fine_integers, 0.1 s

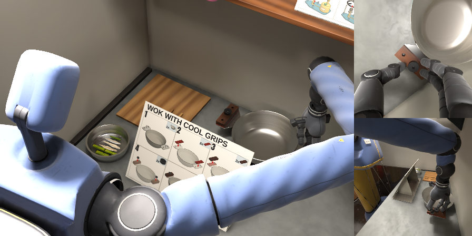R 813 -469 122, 1 0 -100, 83 55 0, 36, tips 0 -30 177, 15 28 178, -15 29 179. Base. Camera -450 -597 1549, 61 31 -73, 44 -90 -1
81349,-46873,12194,14844,27622,30,3635,0,-3046,17667,1517,2823,17831,-1517,2856,17863,0,0,0

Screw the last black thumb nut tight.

81452,-46961,12219,10344,29618,52,3682,0,-3092,17662,1517,2833,17825,-1517,2867,17857,10,10,-1
